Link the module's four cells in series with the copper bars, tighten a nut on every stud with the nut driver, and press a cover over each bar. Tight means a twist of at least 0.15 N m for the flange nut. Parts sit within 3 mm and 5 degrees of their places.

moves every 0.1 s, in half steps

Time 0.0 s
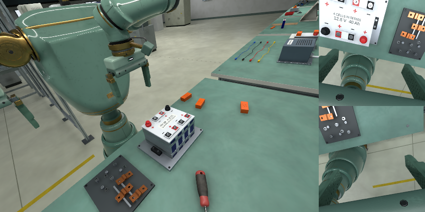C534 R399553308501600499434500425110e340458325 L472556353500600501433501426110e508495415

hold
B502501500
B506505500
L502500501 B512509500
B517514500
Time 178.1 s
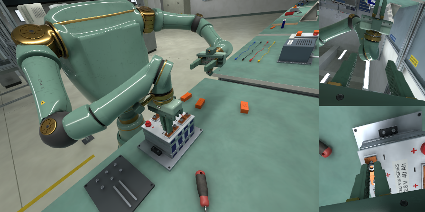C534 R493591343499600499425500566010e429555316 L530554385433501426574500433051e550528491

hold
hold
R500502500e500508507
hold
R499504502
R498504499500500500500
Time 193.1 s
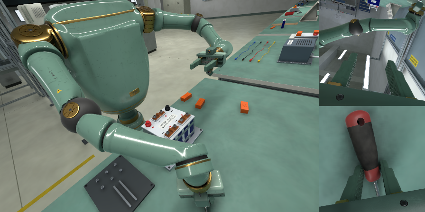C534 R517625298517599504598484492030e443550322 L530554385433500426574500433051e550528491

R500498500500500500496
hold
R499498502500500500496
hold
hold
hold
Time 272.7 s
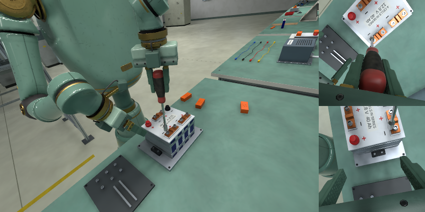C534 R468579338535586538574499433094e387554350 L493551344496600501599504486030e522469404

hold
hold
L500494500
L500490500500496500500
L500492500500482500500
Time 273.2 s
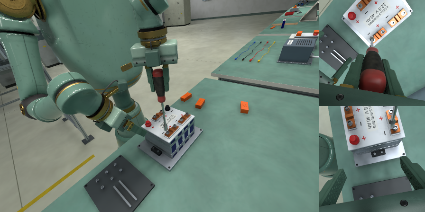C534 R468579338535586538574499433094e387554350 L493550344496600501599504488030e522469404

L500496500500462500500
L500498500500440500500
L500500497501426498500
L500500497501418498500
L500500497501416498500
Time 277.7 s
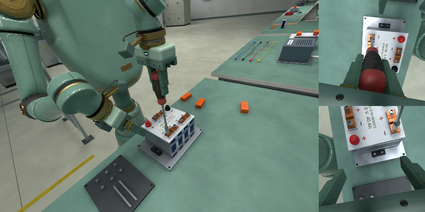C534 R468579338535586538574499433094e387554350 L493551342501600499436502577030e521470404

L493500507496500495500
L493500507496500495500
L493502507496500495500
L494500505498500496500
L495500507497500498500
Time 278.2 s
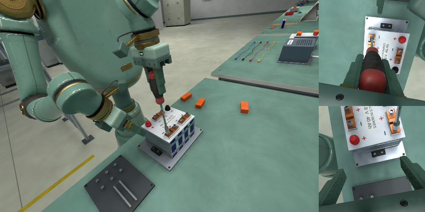C534 R468579338535586538574499433094e387554350 L492551344506600495436507576030e521468404

L495500507497500498500
L498500503
L500500500
L501500498
hold
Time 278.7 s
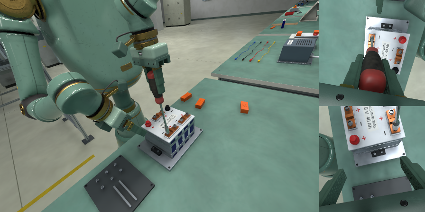C534 R468579338535586538574499433094e387554350 L491551344507600494436509576030e521468405

L501500498
hold
L502500497
hold
hold
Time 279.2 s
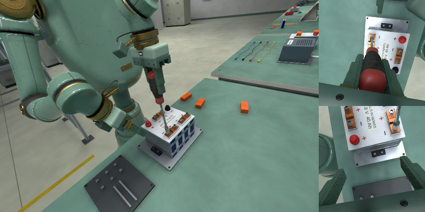C534 R468579338535586538574499433094e387554350 L491551344506600495436508576030e521468404

hold
hold
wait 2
L501500498498506499500
L501500498500518497500
L501502498500528497500
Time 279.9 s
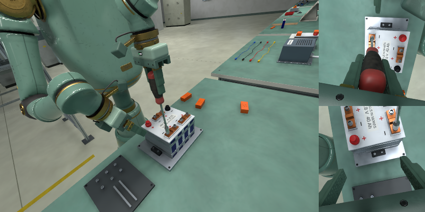C534 R468579338535586538574499433094e387554350 L491551344506600495442508581030e521468404

L501500498500532497500
L503500500500534497500
L498500499501532496500
L498502499501532496500
L502500501500532497500
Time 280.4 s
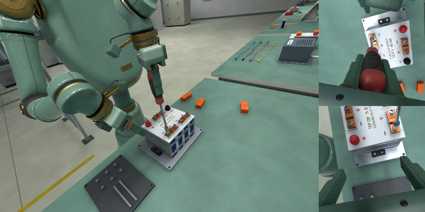C534 R468579338535586538574499433094e387554350 L491552344507600495469507595030e520468404

L502500501500532497500
L502500501500532497500
L500500497502532497500
L500500497502532497500
L502502501500530497500
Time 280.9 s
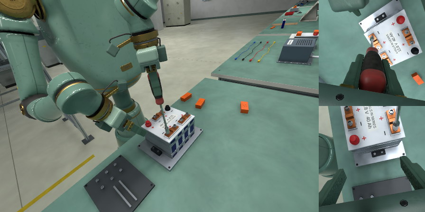C534 R468579338535586538574499433094e387554350 L491552344506600494498506600030e520467404

L506502499500530500500
L503500495503530500500
L503498495503530500500
L502500497501530498500
L506500499500530500500
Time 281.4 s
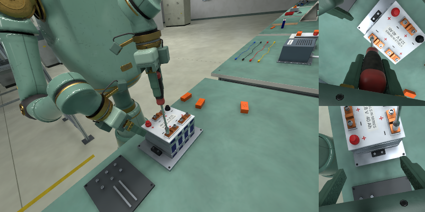C534 R468579338535586538574499433094e387554350 L492552343504600496525503597030e521468404

L502500497501530498500
L503500495503530500500
L503502495503522500500
L504502498500510500500
hold
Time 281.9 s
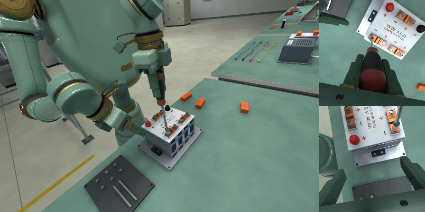C534 R468579338535586538574499433094e387554350 L493552342502600497542502591030e520469403

hold
hold
hold
L498500499500508497500
L503500500500522500500
L504500498502530501500
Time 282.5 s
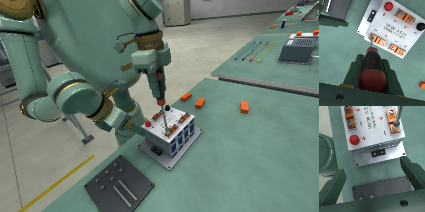C534 R468579338535586538574499433094e387554350 L493552342502600497548501588030e520469403

L505502496503532502500
L503502495503540502500
L502500497502554501500
L500500500500574500500
L499502502498594499500
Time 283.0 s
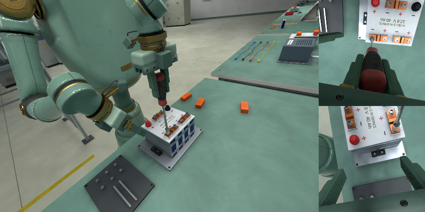C534 R468579338535586538574499433094e387554350 L494553341499600500576501565030e520470403

L500502503498608499500
L500500503498612499500
L498500499501614498500
L501502498501614498500
L500502503498612499500
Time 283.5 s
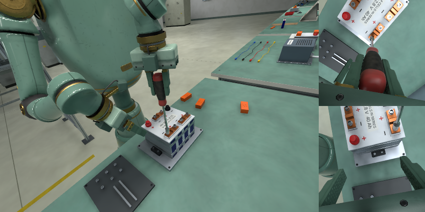C534 R468579338535586538574499433094e387554350 L493553342499600500593501463030e519470403

L500500503498612499500
L500502500500612497500
L501502498501612498500
L502502501498614499500
L502500501498614499500
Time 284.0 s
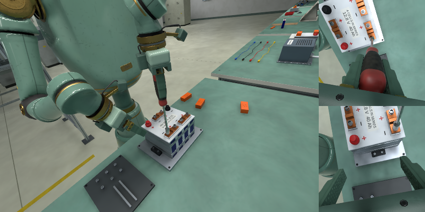C534 R467579338535586538574499433094e387554350 L493553342500600501518501402030e520469403

L502500501498614499500
L498502499500614497500
L498502499500614497500
L502502497500614500500
L502500497500602500500
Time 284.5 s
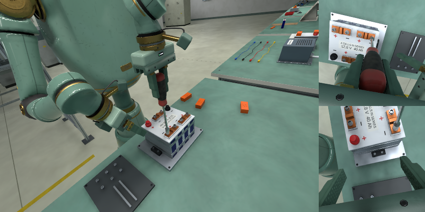C534 R467579338535586538574499433094e387554350 L494553342500600501425501434030e519469403

L500500500498586499500
L500502500498558499500
L500502500498528499500
hold
hold
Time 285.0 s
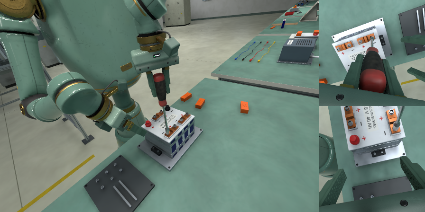C534 R468579338535586538574499433094e387554350 L494553342501600500404501473030e519469403

hold
hold
L498500499498494499500
L497500500498492499500
L499500502498490499500
L502500501499490502500
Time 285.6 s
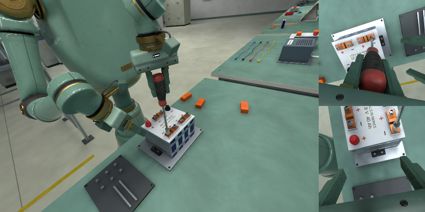C534 R468579338535586538574499433094e387554350 L493553342501600500405501469030e519469403

L500500503499492502500
hold
L499500502
hold
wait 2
L500496500
